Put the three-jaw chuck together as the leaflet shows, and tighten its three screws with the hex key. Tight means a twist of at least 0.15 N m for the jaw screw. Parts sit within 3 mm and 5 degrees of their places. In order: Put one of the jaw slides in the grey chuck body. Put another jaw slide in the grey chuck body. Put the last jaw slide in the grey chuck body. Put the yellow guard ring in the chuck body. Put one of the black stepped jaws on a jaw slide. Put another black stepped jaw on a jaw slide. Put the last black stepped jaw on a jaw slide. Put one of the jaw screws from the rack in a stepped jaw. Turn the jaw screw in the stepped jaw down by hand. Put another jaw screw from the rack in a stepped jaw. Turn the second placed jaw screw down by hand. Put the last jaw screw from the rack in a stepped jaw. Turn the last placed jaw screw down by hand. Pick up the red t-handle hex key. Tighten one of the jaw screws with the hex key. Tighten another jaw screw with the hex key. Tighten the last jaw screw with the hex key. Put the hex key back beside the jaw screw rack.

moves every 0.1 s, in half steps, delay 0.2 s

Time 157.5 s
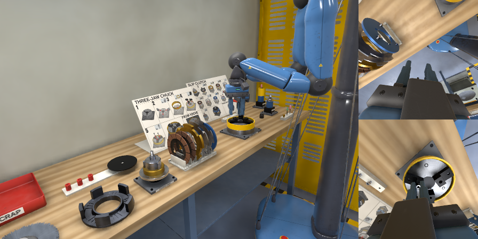C519 R586609569500600500523500403012e666548568 L560582493499600500600501495038e631547465

hold
R502496498
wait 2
R500498498500492500514
R500498498500480500508
R500498498500452500500
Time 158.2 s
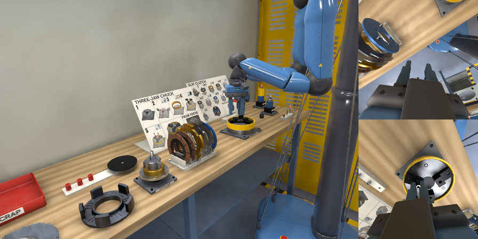C519 R586609569500600500524500403012e666548568 L560582493499600500600501495038e631547465

R500498498500424500500
R500496498500402500500
R502498500500390500500
R502500502500384500500
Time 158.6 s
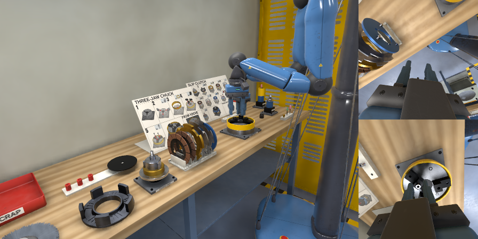C519 R586609569500600500563500423023e666548568 L560582493499600500600501495038e631547465

R500502502500384500500
R500500500500384500500
R500498500500382500500
R502498502500382500500
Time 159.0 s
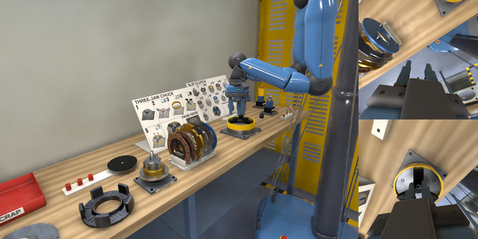C519 R586609569500600500599500511020e666548568 L560582493499600500600501495038e631547465

R502500502500384498500
R500500500500384498500
R500500500500382500500
R500502500500382500500
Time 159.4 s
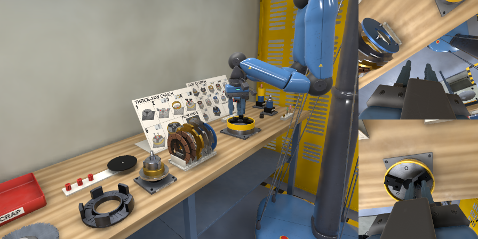C519 R586609569500600500562500578020e666548568 L560582493499600500600501495038e631547465

R500502500500384500500
R500500500500384500500
R500498500500384500500
R500498500500384500500
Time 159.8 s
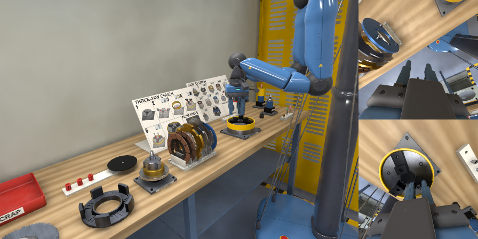C519 R586609569500600500478500597020e666548568 L560582493499600500600501495038e631547465

R498500500500384500500
R498500500500382500500
R500498500500382502500
R502498500500384502500
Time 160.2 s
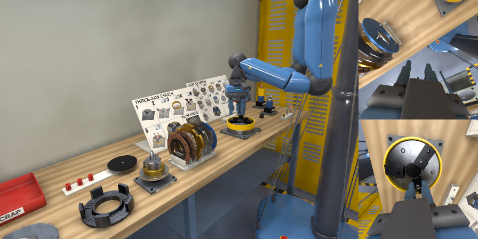C519 R586609569500600500410500543020e665548568 L560582493499600500600501495038e631547465

R502500500500384500500
R500500500500382500500
R500498500500384500500
R500498500502384500500
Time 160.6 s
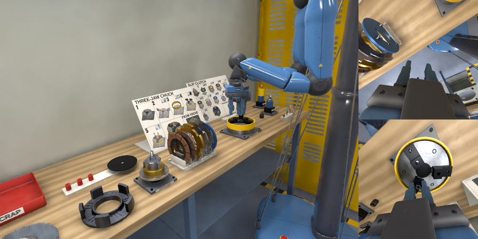C519 R586609569500600500410500456020e666548568 L560582493499600500600501495038e631547465

R500500498500392500500
R500500498500432500500
hold
hold
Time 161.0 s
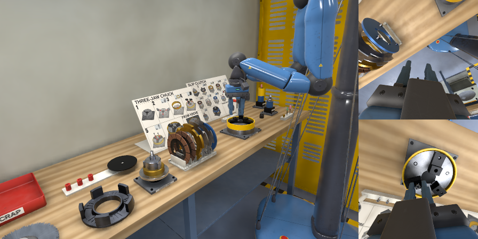C519 R586609569500600500470500405020e666548568 L560582493499600500600501495038e631547465

hold
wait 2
R500502500
hold
hold
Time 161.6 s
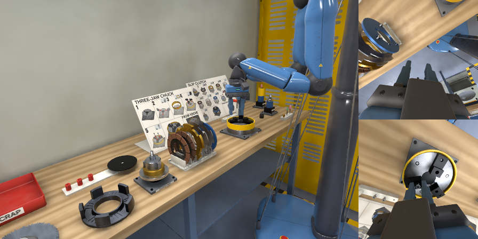C519 R586609569500600500474500403020e666548568 L560582493499600500600501495038e631547465

hold
R502500502500508500481
R502500502500522500500
R502500500500548500500
R500500500500574500500
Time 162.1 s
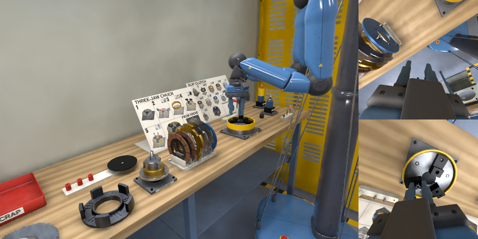C519 R586609569500600500472500404020e666548568 L560582493499600500600501495038e631547465

R500500500500596500500
R500500500500612500500
R500500500500616500500
R500500500500616500500
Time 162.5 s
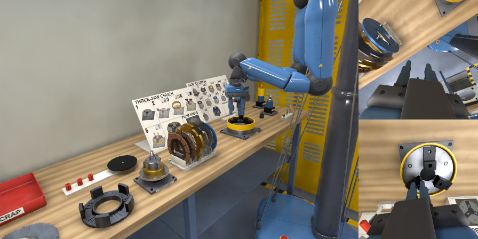C519 R586609569500600500420500440012e666548568 L560582493499600500600501495038e631547465

R500498500500616500500
R500498500500616500500
R500498500500618500500
R500498500500618500500
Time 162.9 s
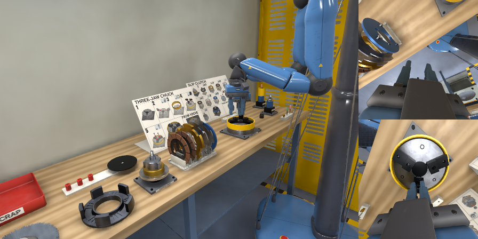C519 R586609569500600500401500514012e666548568 L560582493499600500600501495038e631547465

R500498500500616500500
R500498500500616500500
R500498498500618500500
R502498498500618500500
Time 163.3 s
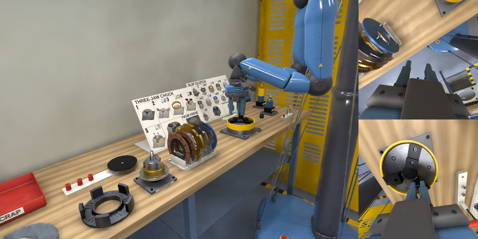C519 R586609569500600500449500586012e666548568 L560582493499600500600501495038e631547465

R502498500500616500500
R502498500500616500500
R502498500500618500500
R500498500500616500500
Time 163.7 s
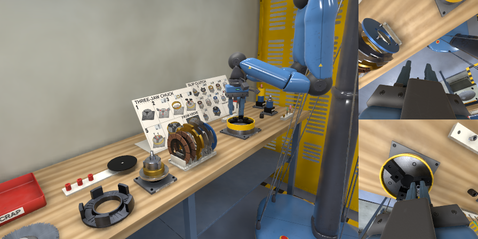C519 R586609569500600500536500593012e666548568 L560582493499600500600501495038e631547465

R500498500500616500500
R500498500500618500500
R500498500500616500500
R500498500500616500500
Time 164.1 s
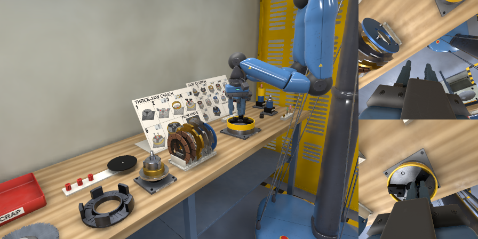C519 R586609569500600500595500530012e666548568 L560582493499600500600501495038e631547465

R500498500500618500500
R500498500500618500500
R500498500500616500500
R500498500500608500500
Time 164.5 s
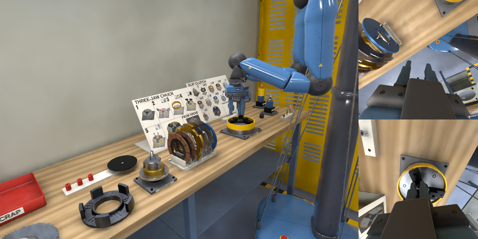C519 R586609569500600500576500435012e666548568 L560582493499600500600501495038e631547465

R500498500500568500500
hold
hold
hold
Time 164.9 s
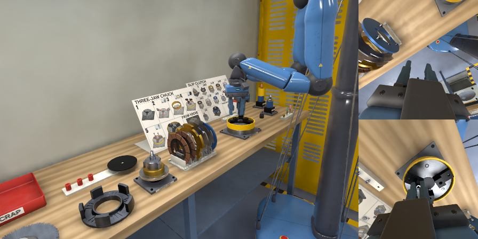C519 R586609569500600500523500403012e666548568 L560582493499600500600501495038e631547465

hold
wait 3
R500496500500492500514
R500496500500480500507
R500496500500452500500
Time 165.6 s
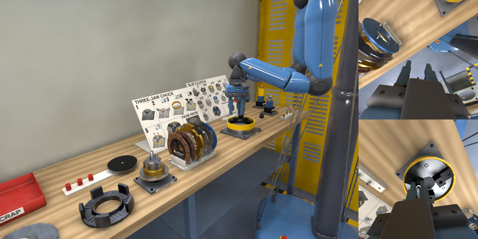C519 R586609569500600500524500403012e666548568 L560582493499600500600501495038e631547465

R500498500502424500500
R500498500502402500500
R502498500500388500500
R502498500500384500500
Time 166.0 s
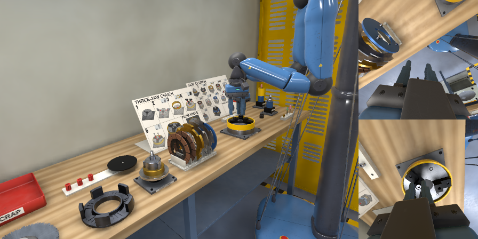C519 R586609569500600500563500423019e666548568 L560582493499600500600501495038e631547465

R500500500500384500500
R500500500500384500500
R500500500500384500500
R502500500500384500500
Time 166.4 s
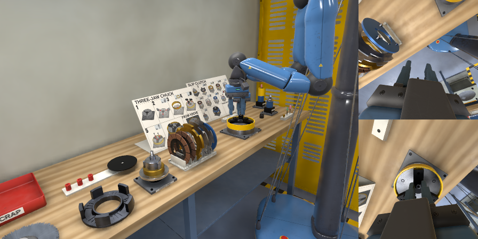C519 R586609569499600500599501511019e666548568 L560582493499600500600501495038e631547465

R502500500500382498500
R500500500500382500500
R498500500500384500500
R500500500502384500500
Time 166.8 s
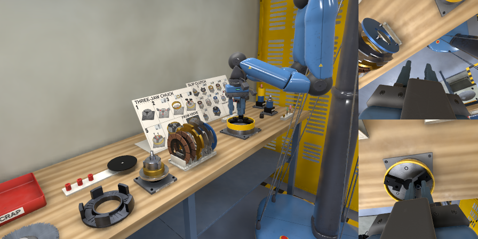C519 R586609569500600500562500578019e666548568 L560582493499600500600501495038e631547465

R500500500502382500500
R500500500500382500500
R500500500500384500500
R500500500500384500500
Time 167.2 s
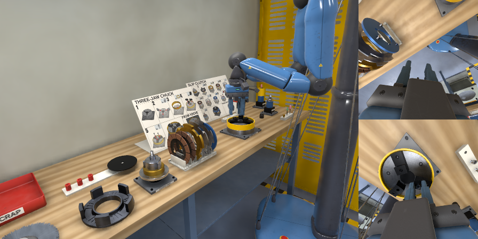C519 R586609569500600500477500597019e666548568 L560582493499600500600501495038e631547465

R502500500500384500500
R502500500500384500500
R500500500500384500500
R500500500500384500500
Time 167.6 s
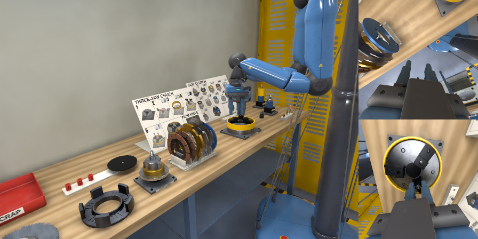C519 R586609569500600500410500543019e666548568 L560582493499600500600501495038e631547465

R500500500502382500500
R502498500502382500500
R502498500500384500500
R500498500500384500500
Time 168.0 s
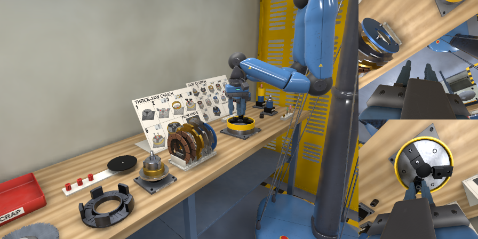C519 R586609569500600500410500456019e666548568 L560582493499600500600501495038e631547465

R500500500500390500500
R500500500500432500500
hold
hold
